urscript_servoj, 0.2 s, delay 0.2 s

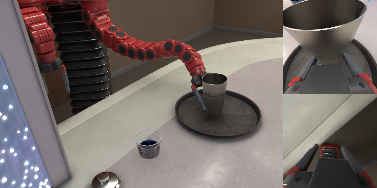R joints 18 37 -25 4 17 -40 39, 628 46 148, 0 0 -100, 0 -100 0, 80. L joints 44 24 5 9 33 -21 -41, 699 689 59, 76 25 -60, 28 -96 -6, 77. Torso joints 660. Camera 1526 415 626, -86 -2 -51, 2 100 -7
servoj([0.3091, 0.6379, -0.4382, 0.0763, 0.3001, -0.6936, 0.6877]) # right
rq_move(0) # right
servoj([0.7725, 0.4136, 0.0844, 0.1597, 0.5778, -0.3689, -0.7078]) # left
rq_move(10) # left
set_torso([0.660])

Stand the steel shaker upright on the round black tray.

servoj([0.3103, 0.6376, -0.4386, 0.0765, 0.2996, -0.6935, 0.6875]) # right
servoj([0.8147, 0.3789, 0.0951, 0.1885, 0.6478, -0.3812, -0.6825]) # left
rq_move(41) # left
